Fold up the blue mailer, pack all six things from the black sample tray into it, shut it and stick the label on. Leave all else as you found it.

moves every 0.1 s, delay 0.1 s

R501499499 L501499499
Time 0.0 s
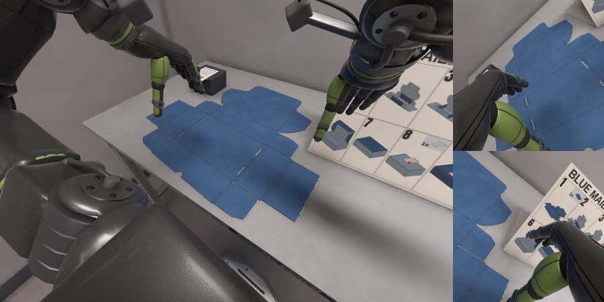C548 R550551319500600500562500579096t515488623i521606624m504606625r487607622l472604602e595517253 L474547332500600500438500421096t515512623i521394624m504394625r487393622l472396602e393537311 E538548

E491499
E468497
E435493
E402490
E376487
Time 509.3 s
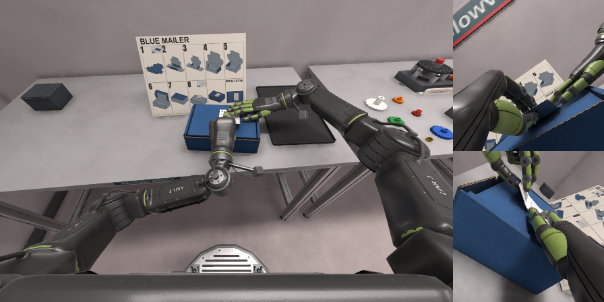C552 R523615375463593503407463505030t556604574i527644596m504655601r482645597l461622587e587571306 L500596357504547588497588453000t515461624i523448625m505448625r490457556l478458550e423610286 E500552

Rr500496505l500501499 Lt500507500i500493500m500493500r500501502l501503503
Ri500499502l500501498 Lt500507500m501495500r500502506l500501504
Rl500501498 Lt500505500i500499499r500501504l501502504
Ri500499501 L500499498t500504500r500503504l501501505
Ri499497503m499495505l499501498 L500497495t500502500r500502503
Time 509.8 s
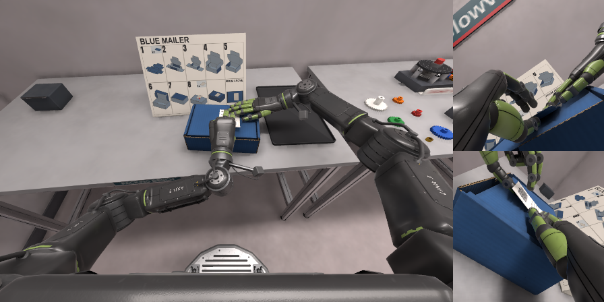C552 R523615375463593503407463505030t556604574i527644597m504654601r482645598l461622586e587571306 L500596357504547588497588453014t515470624i523440625m506440625r490459560l478460554e423610286 E500552

L500495491r500501503l500499503
Ri500499501r500497504 L500492486t500499500r500500502l500500502
Rm499494506r500497503l500502498 L498490483r500500502
Rr500498502 L496489482t500498500r500499502
Ri499499501r500496504l500502497 L494489483t499498500
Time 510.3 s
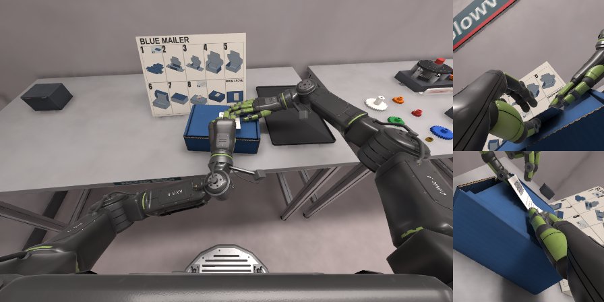C552 R523615375463593503407463504030t556604574i527644597m505653602r483645598l460621587e587571306 L500593352504547588497588453016t515471624i524440625m506440625r490461564l479461559e423611285 E500552

Rm499495505r500498502 L491488484t499497500e493498499
Rl500501498 L489488488
Rm498495505l499502498 L486487493499500500500
Ri500501499r499498501 L484488496498500500500t500499500
Rr499498500 L483489497498500500500
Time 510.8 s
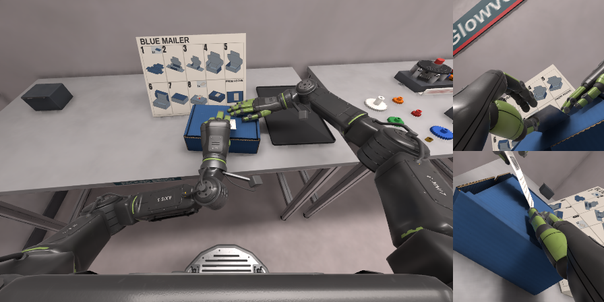C552 R523614375463593503407463505029t556604574i527643597m505652603r483644599l461622587e587571306 L496587345505547588497588453013t515468624i524440625m506440625r490460566l479461559e419611284 E500552

Rl500501498 L482490498
Rm498495506r499499499l500500499 L481491499499500500500
Rr499497501l500499501 L481491499498500500500e482491499
Ri500499501l500499501 L481492498t501501500
Rr500498501 L480492498499500500500
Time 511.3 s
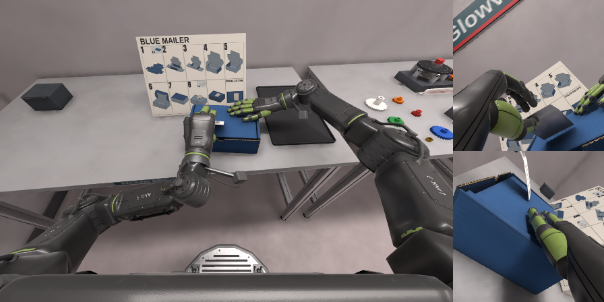C552 R523615375463593503407463505030t556604574i527644596m504654601r482645596l460623584e587571306 L486582344505550586497586450013t515467624i524440625m506440625r490460566l479461559e411607283 E500552

Rr500499501 L479493498499500500500
Rr500498502 L479493498499500500500
Rr500498503 L480494498499500500500e479488495
L480495498498500500500
Ri500498502 L480496499498500500500
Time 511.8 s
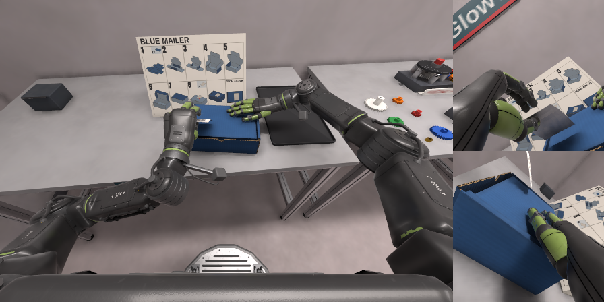C552 R523615375463593503407463505030t556604574i527644596m504654601r482644596l460622585e587571306 L475579343505552585497585448014t515468624i524440625m506440625r490460566l479461559e400602280 E500552

Rr500498503 L480497500498500500500
Rr500498503 L480497501498500500500t499500500
Rr500498504 L481497502498500500500
Rr500497505 L484498502
Rr500497504 L491499501
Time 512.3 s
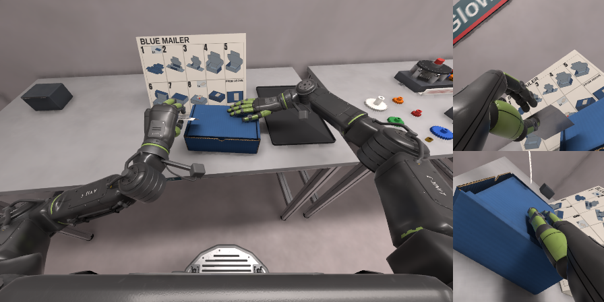C552 R524615375463593503407463505030t556604574i527643597m504654602r482644597l460622585e587571306 L464578344505555583497583445014t515468624i524440625m506440625r490460566l479461559e389595274 E500552

Rm498494506r500498503
hold
Rr500498502
Rr501497503
hold
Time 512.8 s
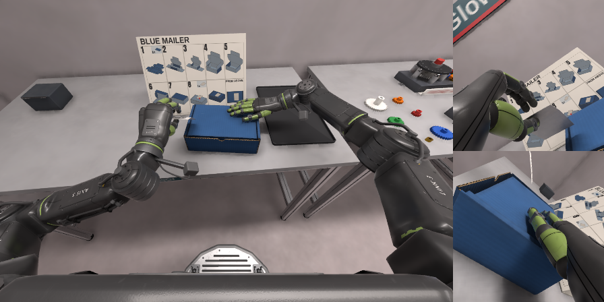C552 R524615375463593503407463505030t556604574i527643597m504653602r482645598l460622585e587571306 L462578344505556583497583444014t515468624i524440625m506440625r490460566l479461559e387594273 E500552

Rr500498502 Lt501500500
Rr500498502 L501499500
hold
hold
Ri501499502
